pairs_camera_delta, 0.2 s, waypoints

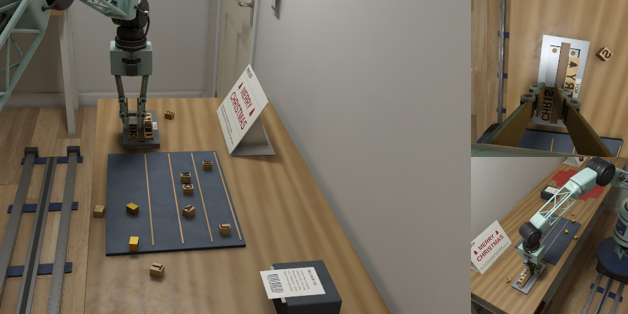R -318 -115 1676, -7 86 51, 98 -3 19, 25. Base. Camera 820, 7 -86 -51

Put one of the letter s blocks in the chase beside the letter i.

position x=+0 y=-2 z=-1 grip=+7 | base forward=+0 left=+0 turn_left=+0.0
